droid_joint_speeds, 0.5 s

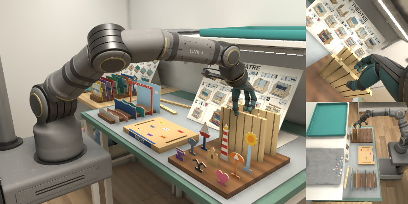R joints 76 53 69 80 -42 41 -11, 560 -250 171, 4 0 -100, 100 0 4, 40, tips 13 14 105, 18 65 106, 3 67 105. Torso joints 519. Base. Camera -119 -738 445, 55 79 -29, 82 -58 -2

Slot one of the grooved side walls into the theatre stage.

[-0.01, 0.02, -0.04, 0.03, -0.01, -0.06, 0.00, 0.55, 0.000, -0.001, 0.000, 0.000, 0.003, 0.000, 0.000, -0.002, 0.000, 0.000, 0.000, 0.000, 0.000]
